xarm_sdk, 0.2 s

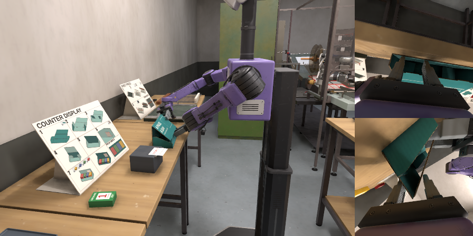R 503 -216 976, -4 95 -31, -93 8 37, 48. L 412 -184 900, 85 3 -53, -4 100 0, 46. Base. Camera 178 1159 1374, 16 -95 -27, -99 -16 -3
right.set_servo_cartesian([503.1, -216.0, 975.8, 130.6, 61.2, -140.4])
right.set_gripper_position(435)
left.set_servo_cartesian([412.5, -184.2, 900.5, -179.8, 58.0, -177.6])
left.set_gripper_position(419)
base.move(0.0, 0.0, 0.0)

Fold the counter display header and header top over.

right.set_servo_cartesian([507.4, -216.1, 969.1, 140.3, 63.2, -130.3])
right.set_gripper_position(345)
left.set_servo_cartesian([415.1, -181.5, 889.6, -180.1, 56.4, -177.4])
base.move(-0.1, 0.0, 0.0)
